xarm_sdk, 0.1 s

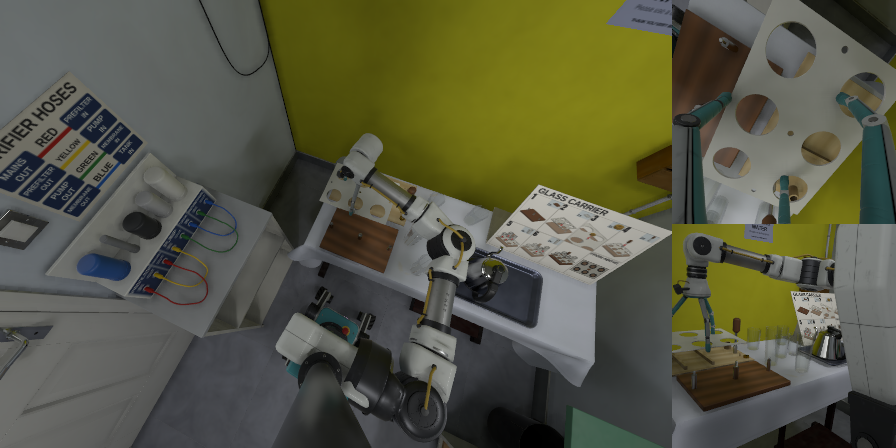R 596 170 106, 0 0 -100, 99 11 0, 170, tips 0 -92 199, 78 44 200, -80 47 199. Base. Camera 137 26 994, 31 17 -93, 48 -88 0
arm.set_servo_cartesian([596.2, 169.9, 106.5, 179.8, -0.1, 96.1])
arm.set_gripper_position(825)
arm.move_thumb(0.0, -91.7, 199.3)
arm.move_index(78.1, 44.3, 200.5)
arm.move_middle(-79.7, 46.8, 199.4)
base.move(0.0, 0.0, 0.0)

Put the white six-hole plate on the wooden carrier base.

arm.set_servo_cartesian([526.2, 144.0, 108.3, 180.3, -0.1, 96.1])
arm.set_gripper_position(753)
arm.move_thumb(1.0, -58.9, 204.9)
arm.move_index(42.1, 17.5, 205.4)
arm.move_middle(-44.3, 21.7, 205.4)
base.move(-0.1, 0.2, 0.0)
